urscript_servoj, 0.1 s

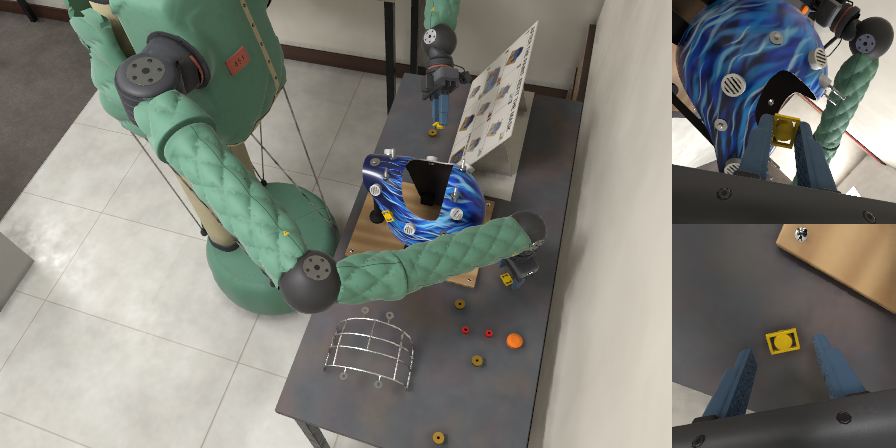R joints 80 29 -101 79 84 -72 5, 887 -123 758, 0 0 -100, -73 69 0, 54. L joints 112 56 -136 133 -45 -8 60, 617 94 980, 35 -84 -41, 50 -20 84, 21. Torso joints 670. Base. Camera 880 -822 2044, -30 44 -85, 90 43 -10
servoj([1.3933, 0.5063, -1.7613, 1.3712, 1.4625, -1.2644, 0.0811]) # right
rq_move(130) # right
servoj([1.9543, 0.9783, -2.3805, 2.3143, -0.7821, -0.1315, 1.0467]) # left
rq_move(206) # left
set_torso([0.670])
set_base([0.000, 0.000, 0.0000])

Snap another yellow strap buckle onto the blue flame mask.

servoj([1.3914, 0.5062, -1.7615, 1.3695, 1.4623, -1.2622, 0.0802]) # right
servoj([1.7896, 1.0401, -2.2896, 2.3547, -0.8307, -0.1772, 1.2161]) # left
rq_move(254) # left
set_base([0.000, 0.000, -0.0006])
